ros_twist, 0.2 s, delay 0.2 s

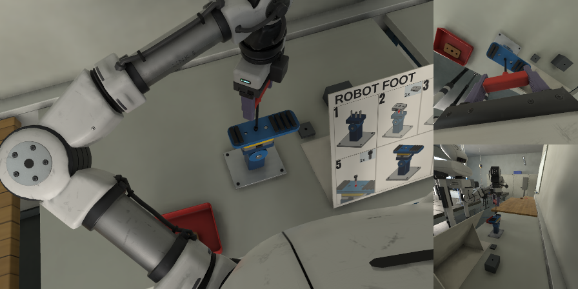R 546 -227 283, 0 0 -100, 46 -89 0, 75. Base. Camera 246 33 785, 45 -23 -86, -57 -82 -8

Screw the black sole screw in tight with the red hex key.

twist: {linear: {x: -0.002, y: 0.001, z: -0.013}, angular: {x: 0.00, y: 0.00, z: -1.44}}
gripper: {position: 0.066}
cmd_vel: {linear: {x: 0.000, y: 0.000}, angular: {z: 0.00}}
